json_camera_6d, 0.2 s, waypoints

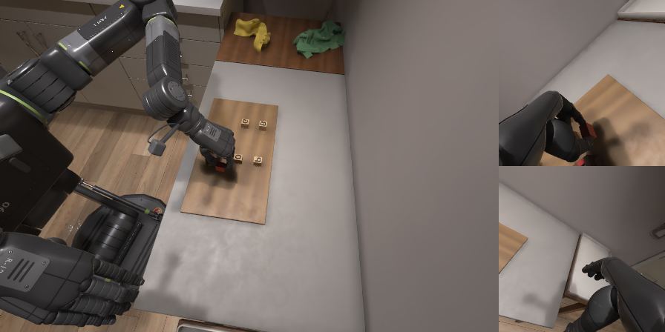R -224 159 349, -2 49 87, 95 29 -14, 96, tips 15 -12 123, 21 106 124, 4 106 125, -13 107 122, -28 104 102. L -78 -5 628, -1 49 87, -97 -22 11, 9, tips 15 -30 124, 15 -62 125, 6 -44 65, -10 -41 58, -21 -40 53. Camera 638, 2 -49 -87
{"right": {"position": [-0.224, 0.159, 0.349], "rotation": [0.324, -0.824, 0.465, 0.946, 0.293, -0.140], "gripper": 0.096, "thumb": [0.015, -0.012, 0.123], "index": [0.021, 0.106, 0.124], "middle": [0.004, 0.106, 0.125], "ring": [-0.013, 0.107, 0.122], "little": [-0.028, 0.104, 0.102]}, "left": {"position": [-0.078, -0.005, 0.628], "rotation": [-0.251, 0.841, -0.479, -0.968, -0.225, 0.112], "gripper": 0.009, "thumb": [0.015, -0.030, 0.124], "index": [0.015, -0.062, 0.125], "middle": [0.006, -0.044, 0.065], "ring": [-0.010, -0.041, 0.058], "little": [-0.021, -0.040, 0.053]}}

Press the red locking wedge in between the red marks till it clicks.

{"right": {"position": [-0.224, 0.158, 0.349], "rotation": [0.324, -0.824, 0.465, 0.946, 0.293, -0.141], "gripper": 0.096, "thumb": [0.015, -0.012, 0.123], "index": [0.021, 0.106, 0.124], "middle": [0.004, 0.106, 0.125], "ring": [-0.013, 0.107, 0.122], "little": [-0.028, 0.104, 0.102]}, "left": {"position": [-0.099, -0.046, 0.653], "rotation": [-0.174, 0.860, -0.480, -0.985, -0.160, 0.070], "gripper": 0.000, "thumb": [0.018, -0.057, 0.114], "index": [0.020, -0.037, 0.114], "middle": [0.006, -0.044, 0.063], "ring": [-0.010, -0.041, 0.057], "little": [-0.021, -0.041, 0.051]}}
